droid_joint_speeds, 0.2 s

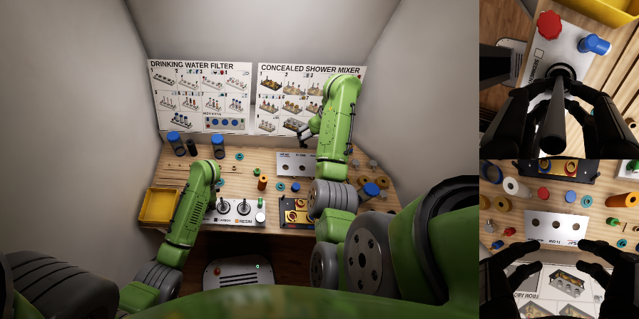R joints 18 -1 60 56 115 154 9, 511 -341 216, 0 0 -100, 4 100 0, 53, tips 19 -34 134, 18 34 133, -18 34 133, -18 -35 134. L joints -24 -18 31 88 125 134 -17, 371 93 57, -4 12 -99, 98 18 -2, 7, tips 18 11 147, 18 -11 147, -18 -5 146, -18 6 146. Torso joints 831. Base. Camera 101 -9 842, 51 -6 -86, -12 -99 0

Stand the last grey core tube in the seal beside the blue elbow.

[0.00, 0.00, 0.00, 0.00, 0.00, 0.00, 0.00, 0.58, 0.000, 0.000, 0.000, 0.000, 0.000, 0.000, 0.000, 0.000, 0.000, 0.000, 0.000, 0.000, 0.00, 0.00, 0.00, 0.00, 0.00, 0.00, 0.00, 1.00, 0.000, 0.000, 0.000, 0.000, 0.000, 0.000, 0.000, 0.000, 0.000, 0.000, 0.000, 0.000, 0.000, 0.000, 0.000, 0.00]
